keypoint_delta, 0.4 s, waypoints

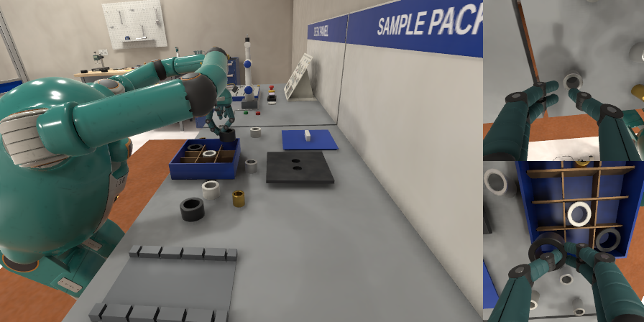R -90 293 871, -3 100 0, -100 -3 8, 1, tips 0 -10 144, 12 8 146, -12 8 146. L -108 317 1155, 0 100 0, -27 0 -96, 14, tips 0 16 145, 12 -15 146, -12 -15 146. Base. Camera 1247, -2 43 90, 100 5 0

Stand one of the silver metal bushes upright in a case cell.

R498500503496500502504500502t500523486i500481491m500480490 L500501499499500496501500504t500500500i500500500m500500500 B500500500
